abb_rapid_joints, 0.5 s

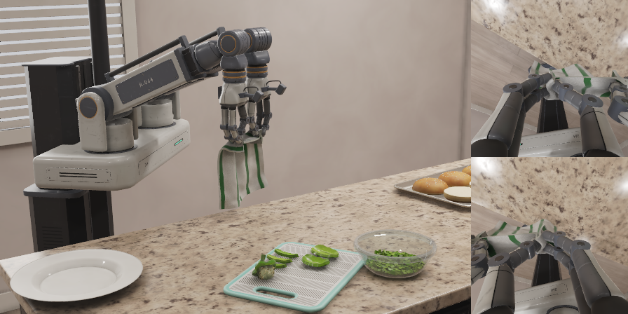R joints 11 113 8 0 -114 96, 433 -248 1131, -2 0 -100, -30 -95 0, 0, tips 0 -20 144, 12 -3 144, -12 -4 144. L joints -36 108 117 0 -108 108, 467 -129 1128, 0 0 -100, -30 -95 0, 0, tips 0 11 145, 12 -4 146, -12 -4 146. Torso joints 700. Camera 858 -1912 1503, -24 94 -24, 97 24 -3
T_ROB_R: MoveAbsJ [11.4,112.8,7.9,-0.1,-114.0,96.0], vmax, fine, tool0;
T_ROB_R: g_MoveTo 0.0;
T_ROB_R: Set_thumb [0.0,-19.7,143.6];
T_ROB_R: Set_index [11.5,-3.4,144.3];
T_ROB_R: Set_middle [-11.5,-4.3,144.4];
T_ROB_L: MoveAbsJ [-35.6,107.7,116.9,-0.1,-107.5,108.3], vmax, fine, tool0;
T_ROB_L: g_MoveTo 0.0;
T_ROB_L: Set_thumb [0.0,11.5,144.6];
T_ROB_L: Set_index [11.5,-4.0,145.8];
T_ROB_L: Set_middle [-11.5,-3.7,145.9];
Set_torso [700.0];

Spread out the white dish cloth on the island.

T_ROB_R: MoveAbsJ [11.6,112.7,9.0,-0.3,-113.9,95.8], vmax, fine, tool0;
T_ROB_R: Set_thumb [0.0,0.9,134.5];
T_ROB_R: Set_index [11.5,-17.6,135.8];
T_ROB_R: Set_middle [-11.5,-18.4,135.9];
T_ROB_L: MoveAbsJ [-35.6,107.6,117.6,-0.3,-107.5,108.5], vmax, fine, tool0;
T_ROB_L: Set_thumb [0.0,-12.1,131.6];
T_ROB_L: Set_index [11.5,13.6,136.4];
T_ROB_L: Set_middle [-11.5,13.4,135.8];
